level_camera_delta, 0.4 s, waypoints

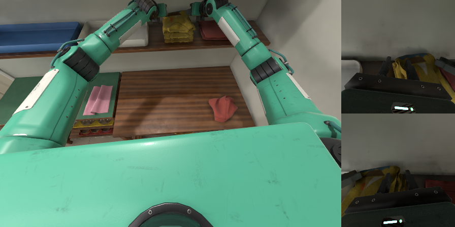R 117 327 814, -41 44 80, 91 16 38, 40. L -50 327 801, 28 44 85, 96 -16 -23, 40. Base. Camera 1526, 0 90 44, 100 0 0

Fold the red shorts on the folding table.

R502476494515500501500 L498477494516500501500 B500500500
